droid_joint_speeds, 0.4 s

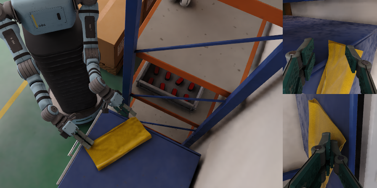R joints 64 -12 26 37 -37 41, 709 21 1128, 72 55 -43, -34 -26 -90, 0. L joints 50 -12 70 -43 -84 131, 618 254 1128, 53 53 -66, 47 46 75, 52. Torso joints 484. Camera 1025 68 2367, -36 21 -91, 33 94 8

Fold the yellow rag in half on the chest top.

[0.00, 0.00, -0.01, 0.00, 0.00, 0.00, 1.00, -0.07, 0.03, 0.01, 0.01, 0.11, 0.01, 0.57, 0.000]
